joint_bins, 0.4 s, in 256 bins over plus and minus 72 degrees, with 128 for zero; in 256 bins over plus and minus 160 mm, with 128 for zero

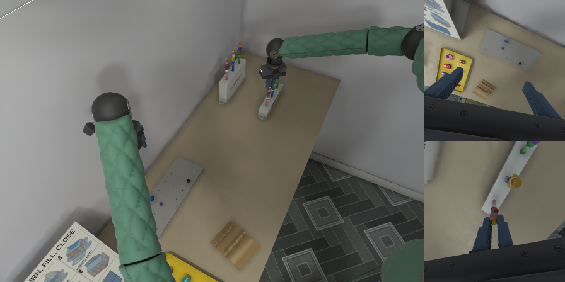R joints 57 87 -77 83 90 -70 -127, 606 -859 173, 0 0 -100, -84 -54 0, 12. L joints 71 0 -51 70 56 -116 55, 888 -150 421, 0 0 -100, 0 -100 0, 110. Torso joints 836. Base. Camera 501 206 1123, 22 -56 -80, -94 -33 -2

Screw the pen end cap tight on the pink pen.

127 128 129 128 127 128 157 19 128 128 128 128 128 128 128 255 128 128 128 128
